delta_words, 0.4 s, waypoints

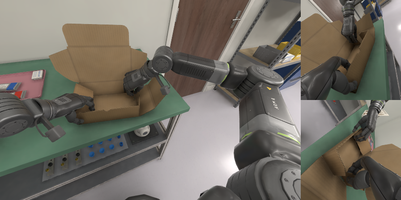R -43 392 420, -5 91 41, -95 8 -30, 0, tips 15 40 124, 23 54 125, 6 52 125, -10 43 56, -22 42 50. L -214 398 279, 3 98 22, -44 21 -87, 37, tips 16 -26 124, 24 -71 125, 7 -83 125, -10 -41 61, -21 -40 55. Base. Head -32 38. Camera 442, 6 72 69, 100 -9 0

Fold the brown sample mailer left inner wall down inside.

R down 2 away 1 tipnear 1 tipright 1 open 1t501517493i499490496m500496499r500500500l500500500 L left 3 up 17 near 2 tipaway 1 cw 5 tipleft 7 open 2t499500500i500500500m500499500r500499498l499500499 B500500500
